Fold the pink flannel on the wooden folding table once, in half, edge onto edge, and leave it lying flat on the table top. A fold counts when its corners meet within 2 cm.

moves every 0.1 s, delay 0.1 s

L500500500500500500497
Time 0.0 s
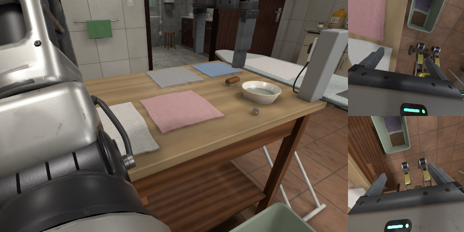C531 R572536279500600500546500411110e577492208 L518526341500600500546500411110e449485322

L500506507
L501515519501500500487
L502524529501500501500
L502530533501501501478
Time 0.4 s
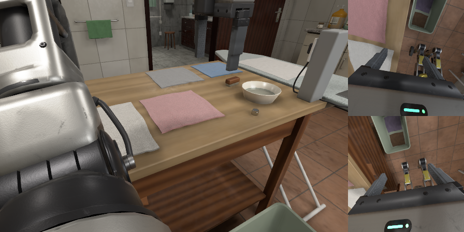C531 R572536279500600500546500411110e577492208 L518530346500600501546501411094e450486324

L502533535502501501500
L501535535502501501475
L502537534502501500500
L502538532503501500486
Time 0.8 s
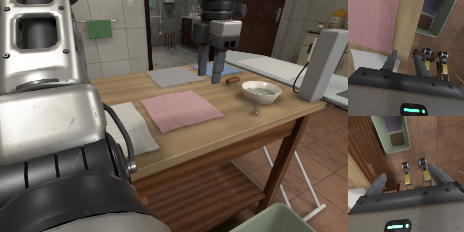C531 R572536279500600500546500411110e577492208 L519545361498600502545503411047e453492331

L501540530503500501500e510511512
L501541527503500501500
L501542522503501501500
L501542517503501501500
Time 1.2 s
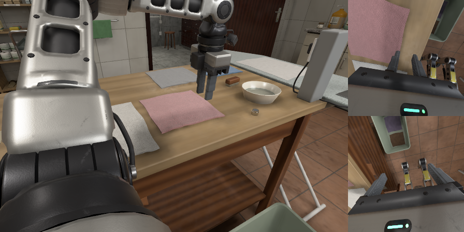C531 R572536279500600500546500411110e577492208 L519563374497600506544507411033e457498337

L501537511
L501530506502501500500
L500520502
L500509500
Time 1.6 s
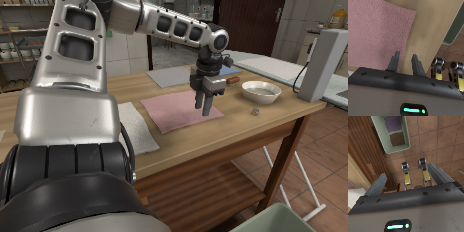C531 R572536279500600500546500411110e577492208 L519578378496600509543510410033e460503341

L500502500
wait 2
L500501500
L500508501
L500515501
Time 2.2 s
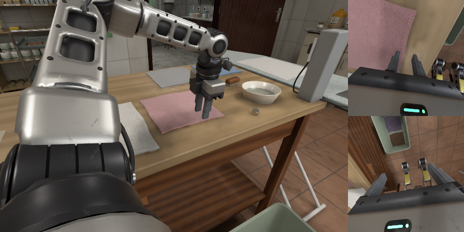C531 R572536279500600500546500411110e577492208 L519579378496599509543510410033e460504341

L500517501
L500515500
L500512500
L500509501500500500492e505499500
